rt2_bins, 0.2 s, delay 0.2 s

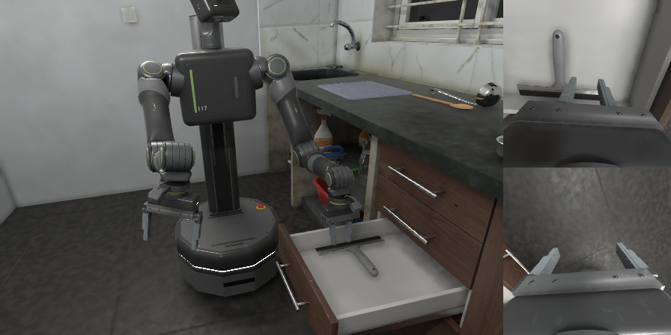R 671 -205 662, 7 -21 -98, -35 -92 17, 110. L 566 304 483, 14 1 -99, 0 -100 -1, 40. Camera 1353 -128 1120, -90 18 -40, 21 98 -5

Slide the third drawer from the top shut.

0 128 128 128 128 128 128 0 131 94 139 130 123 128 233
